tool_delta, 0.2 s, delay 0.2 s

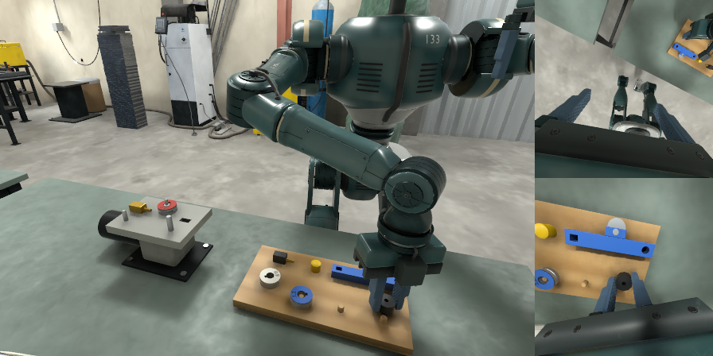R 188 382 331, 0 100 0, 100 0 9, 26. L 451 59 517, 0 100 0, -100 0 10, 110. Base. Camera 420, 0 44 90, 100 0 0

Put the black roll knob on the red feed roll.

R520466438500500471474 L500500500 B500500500
